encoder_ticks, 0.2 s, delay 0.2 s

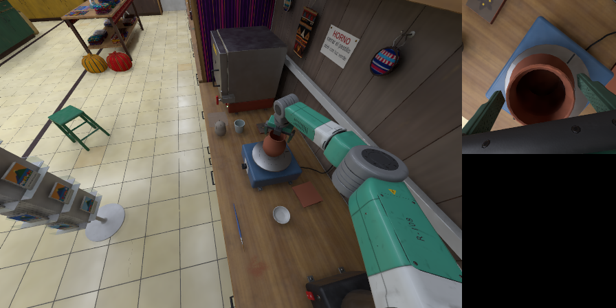R joints 89 79 -94 46 73 -71 -128, 265 -657 1104, -1 -24 -97, -100 3 0, 110. Torso joints 384. Base. Camera 233 -65 1689, 27 -53 -81, -89 -45 0
3064,2946,983,2572,2881,1239,594,110,384,0,0,2048

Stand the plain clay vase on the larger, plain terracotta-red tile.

3064,2945,983,2571,2879,1241,594,70,384,0,0,2048
